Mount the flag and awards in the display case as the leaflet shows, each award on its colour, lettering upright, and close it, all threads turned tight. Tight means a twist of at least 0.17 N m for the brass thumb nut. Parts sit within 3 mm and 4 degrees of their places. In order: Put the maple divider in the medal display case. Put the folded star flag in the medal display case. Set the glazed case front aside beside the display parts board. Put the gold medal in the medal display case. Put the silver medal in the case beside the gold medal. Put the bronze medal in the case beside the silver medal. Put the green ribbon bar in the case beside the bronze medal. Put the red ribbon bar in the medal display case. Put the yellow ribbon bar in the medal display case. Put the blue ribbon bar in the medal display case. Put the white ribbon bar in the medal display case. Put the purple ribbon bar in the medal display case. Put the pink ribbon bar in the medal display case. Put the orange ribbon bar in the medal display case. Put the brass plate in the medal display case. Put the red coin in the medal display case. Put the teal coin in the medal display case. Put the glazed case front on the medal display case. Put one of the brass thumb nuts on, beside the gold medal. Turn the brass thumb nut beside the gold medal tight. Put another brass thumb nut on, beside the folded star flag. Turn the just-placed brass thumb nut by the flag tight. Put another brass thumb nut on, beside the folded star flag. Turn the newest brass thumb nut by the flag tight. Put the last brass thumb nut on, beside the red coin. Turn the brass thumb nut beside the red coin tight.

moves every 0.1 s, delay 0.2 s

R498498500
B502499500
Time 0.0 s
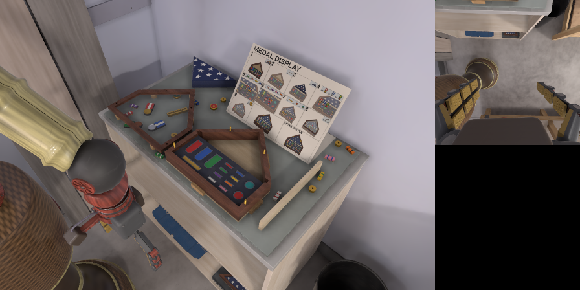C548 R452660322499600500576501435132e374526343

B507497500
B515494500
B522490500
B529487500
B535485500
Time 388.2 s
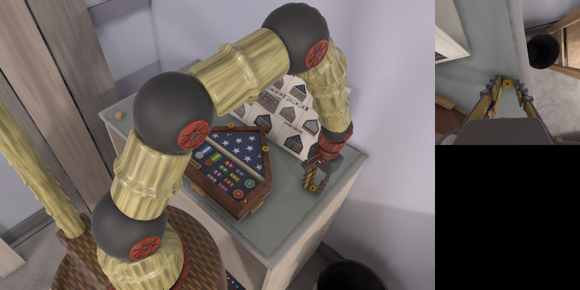C548 R578716399500600500558500418033e527563362

hold
hold
hold
hold
hold
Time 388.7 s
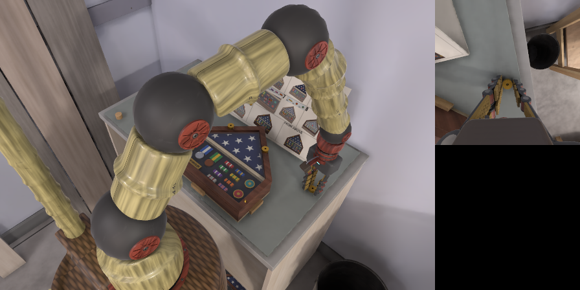C548 R578717399500600500558500418026e527564362

R499497500500500500495
R499491500
R497483499500497500500
R492476497500487500500
R485474494500475500500
R478475491500463500500
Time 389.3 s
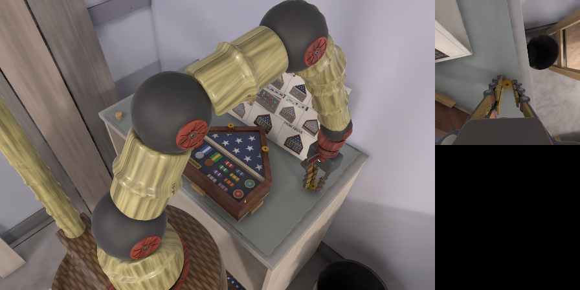C548 R578714399500600500560500420023e526562362

R471477489499455500500
R466481488499450500500
R463483487499449501500
R461486486499449501500
R460487486499449500500
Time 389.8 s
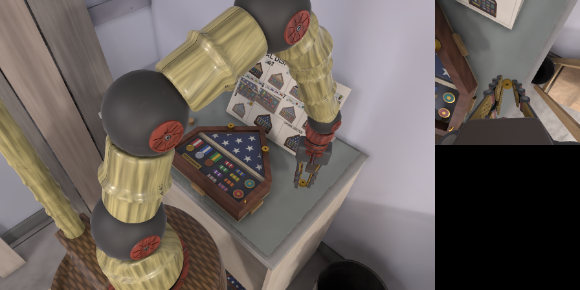C548 R565703394501600500598499479023e516550357

R459490485499449500500
R459490485499449501500
R460491485500449501500
R460492485500449501500
R461493485500449500500
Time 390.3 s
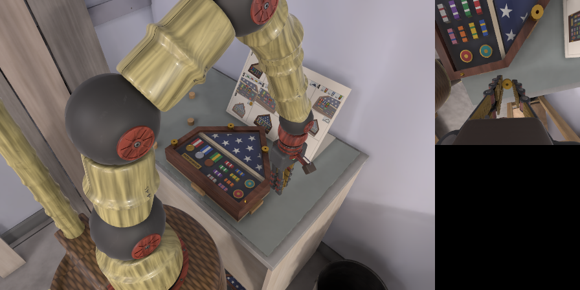C548 R544698387501600500577500563023e504541352

R462493486499449500500
R463495486499449500500
R465496487499451501500
R472496489500456501500
R479496491500463501500
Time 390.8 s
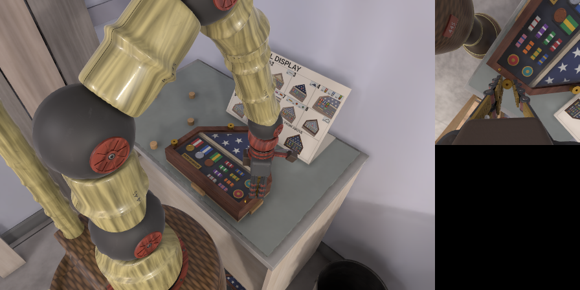C548 R525695381501600500499500600023e492534347

R486498493500472501500
R490498495500481500500
R495498497500490500500
hold
hold
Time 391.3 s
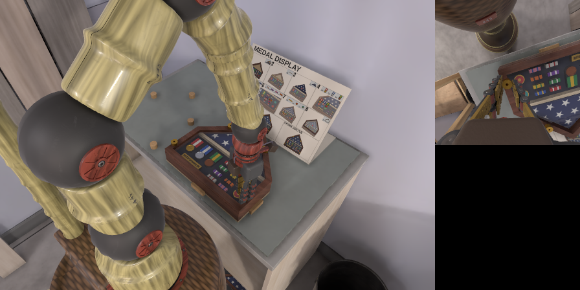C548 R516695378500600500450500586023e486532344

hold
R500499499
hold
R500499498
hold
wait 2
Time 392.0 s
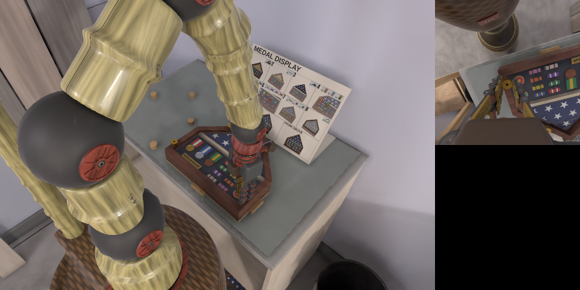C548 R516695377500600500448500586023e486532344

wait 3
R505501498
R509503498
R508506498
R504507499
R500506498
R499504498
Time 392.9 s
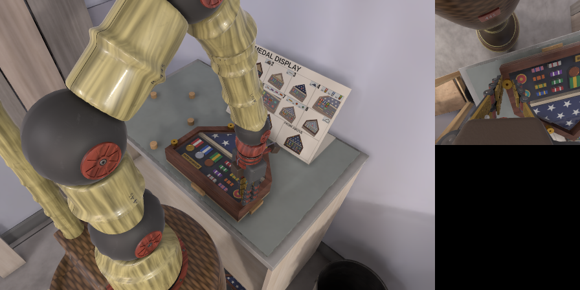C548 R518696377500600500449500586023e488533345

R499503498
R500503499
hold
hold
R500500499501525500500
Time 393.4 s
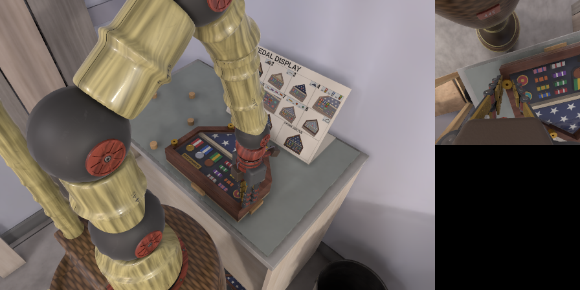C548 R518699377500600500449500586023e490535347

R500500499501550500500
R500500499501563500500
R500500499500564500500
R500500499501564501500
R500500499501565501500
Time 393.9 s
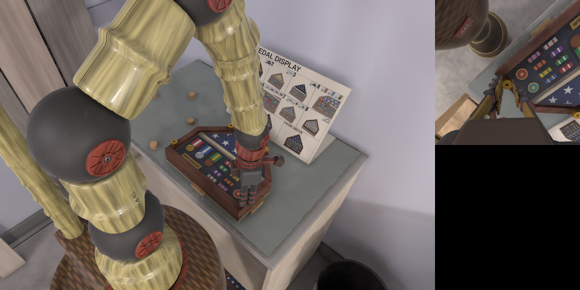C548 R519699377500600500500500600023e490535347

R500500499501565500500
R500500499500564500500
R500500499501564500500
R499500499501565501500
R499500500501565500500
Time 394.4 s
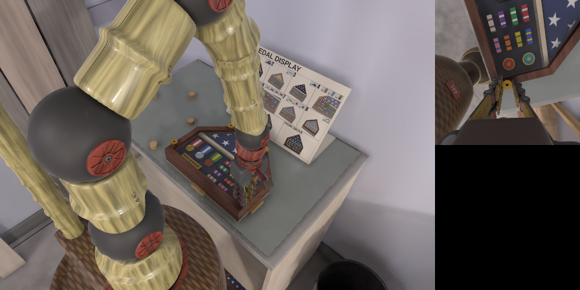C548 R519699377501600500584500554023e490535347

R499500500501564500500
R499500500501564500500
R500500500501565501500
R500500500501565501500
R500500500501565500500
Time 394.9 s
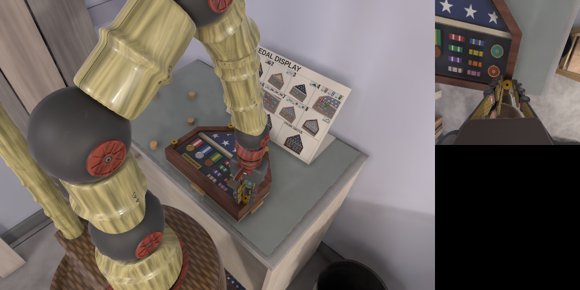C548 R519700377501600499580499439023e490535347

R500499500501564500500
R500499500501564500500
R500499500501564500500
R500499500501565499500
R500499500501565499500
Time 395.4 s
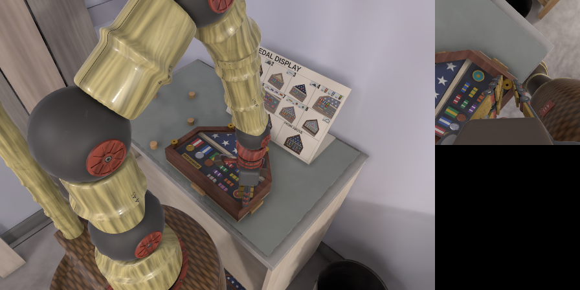C548 R519700377500600499481499402023e490535347

R500499500501564500500
R501499500501564500500
R501499500501564500500
R501499500501564499500
R501499500501560500510
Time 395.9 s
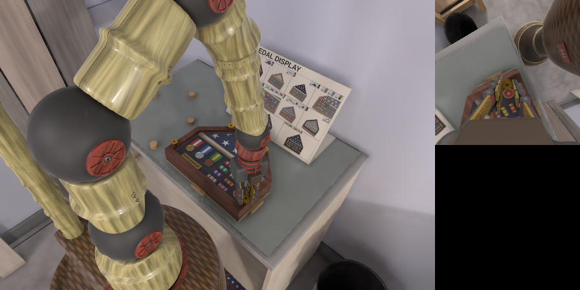C548 R518700377500600499403499475023e490535347

R501499500501539500508
R501499499501516500500
hold
R500499499
hold
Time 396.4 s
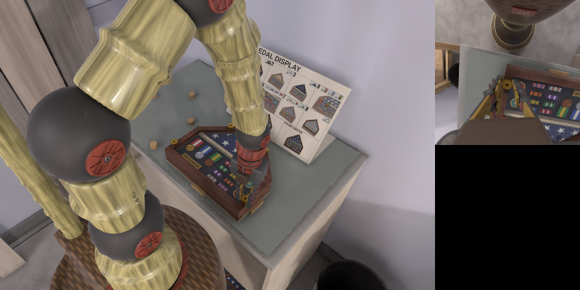C548 R519700377500600500414500551025e490535347

R499499499500496500500
R500499498500475500500
R500499499500452499500
R500498499500439499500
R500498499499436500500
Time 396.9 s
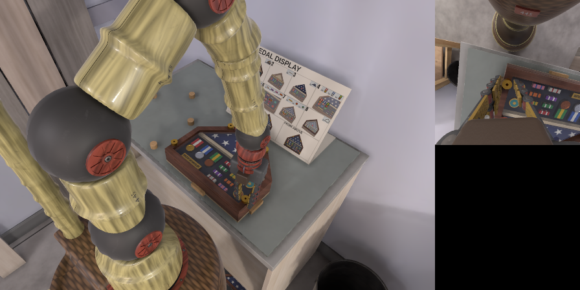C548 R518700377500600500408500540031e490535347

R500499498499435500500
R500499499500435500500
R500499498500436500500
R500498499500436500500
R500498499500436500500
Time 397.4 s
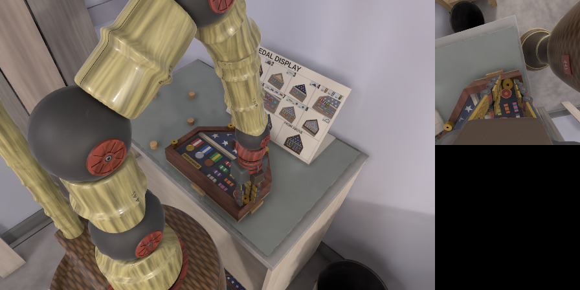C548 R519700377500600500423500437031e490535347

R500498499500435500500
R500499498500435499500
R500499499500436499500
R500499499500436500500
R500498499499436500500
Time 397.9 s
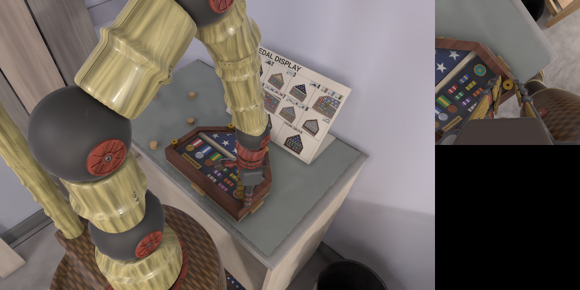C548 R519700377500600500513500401031e490535347

R500499499499435500500
R500499499500435500500
R500499499500436500500
R500498498500436499500
R500498498500435499500
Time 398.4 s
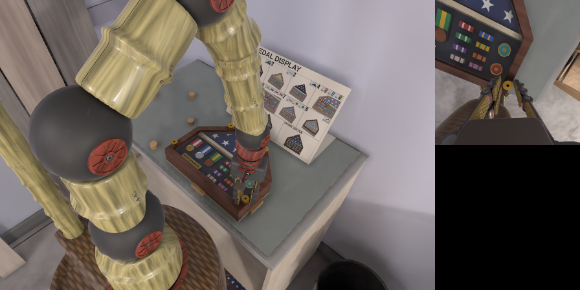C548 R519700377500600500598500480031e490535348

R500499499500435500500
R500499499500436500500
R500499499500436500500
R500498498500436500500
R500499498500435499500
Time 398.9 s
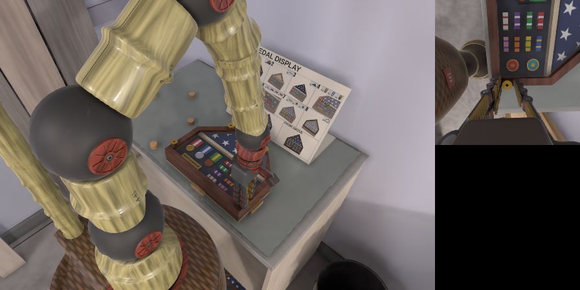C548 R519700377500600500561500579031e491535347

R500499499500435499500
R499499499500440500500
R500498499500461500500
R500498499500484500500
hold
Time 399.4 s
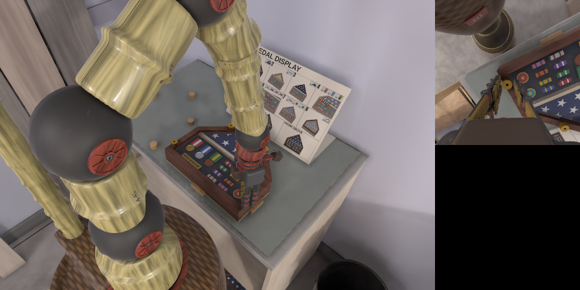C548 R519700377500600500465500594031e491535347

R500499499500500500500
hold
R500499498500500500488
hold
hold
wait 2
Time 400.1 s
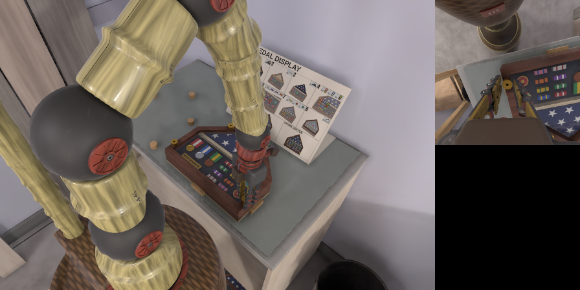C548 R519700377500600500444500583031e491535347

hold
hold
hold
R500498499500514500495
R500499499500538500500
R500499499501556500500
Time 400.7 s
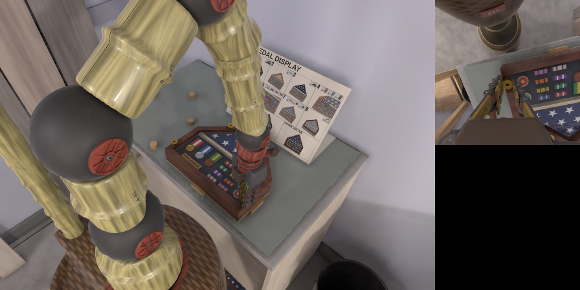C548 R519700377500600500444500583023e491535347

R500498500501563500500
R500498500501564500500
R500498500500564500500
R500498500501565500500
R500498500501565500500
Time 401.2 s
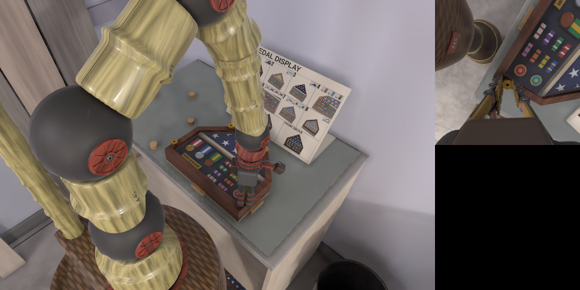C548 R519700377500600500528500596023e490535347

R500499500501565500500
R500499500501564500500
R500498500501564500500
R500498500501565500500
R500498500501565500500
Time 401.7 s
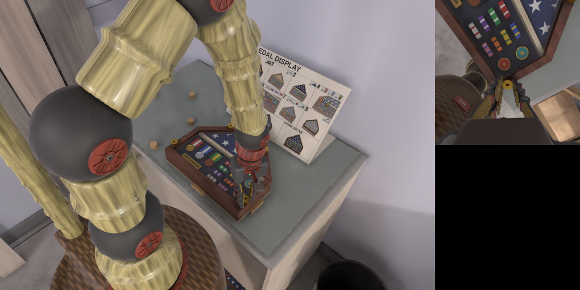C548 R519700377500600499599500516023e490535348

R500498500502564500500
R500498500502564500500
R500498500501565500500
R501498500501565500500
R501498500501564500500
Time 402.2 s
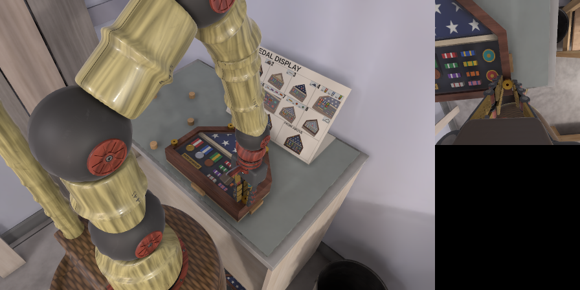C548 R518700377500600500557500418023e490535347

R501498500501564500500
R501498500501565500500
R500498499501565500500e499502499
R500498499501565500500
R500498499501565500500
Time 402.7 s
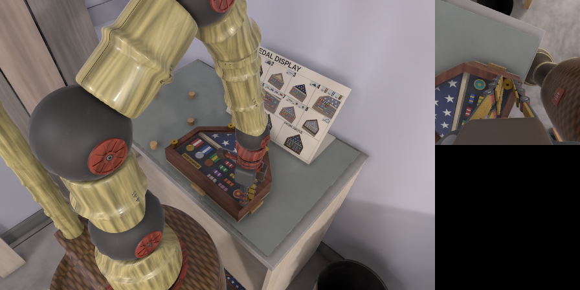C548 R518700377500600499461499408023e491535348

R500499499501564500500
R500498499500564500500
R500498499500564500500
R500498499500551500510
R500498499501528500508
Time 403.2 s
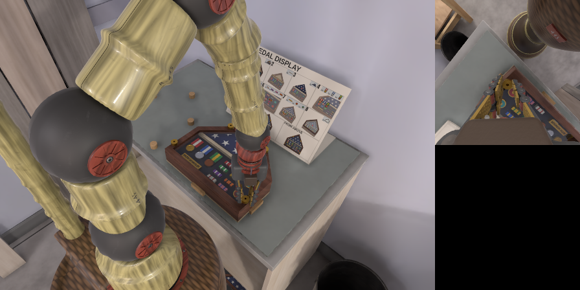C548 R519700377500600500400500507023e490535347

hold
hold
hold
hold
R499499499500486500500
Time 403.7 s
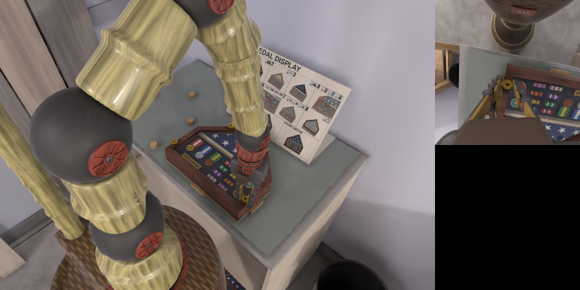C548 R519700377500600500414500552026e490535347

R500499499499463500500
R500499499499444500500
R500499499500437500500
R499499498500435500500
R500499498500435500500
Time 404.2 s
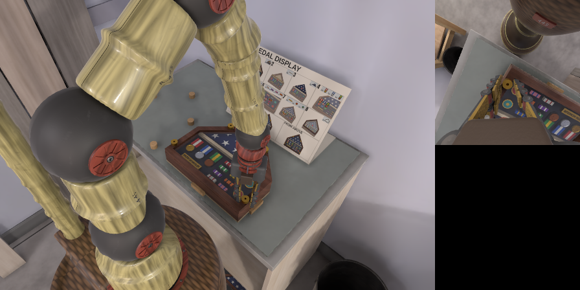C548 R519700377500600499401500511031e490535347

R500498498500436500500
R500498499500436500500
R500499499500436500500
R500499499500436500500
R500499498500436500500
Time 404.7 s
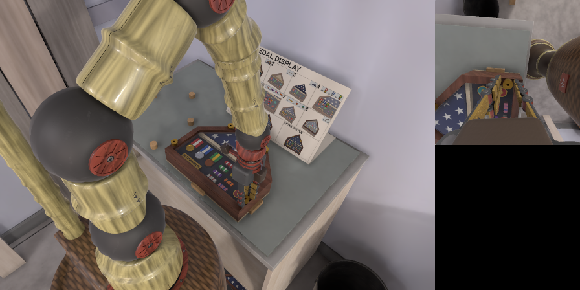C548 R519700377500600500447500415031e490535347

R500498498500435499500
R500499498500435499500
R500499499500436500500
R500499499499436500500
R500498499500436500500
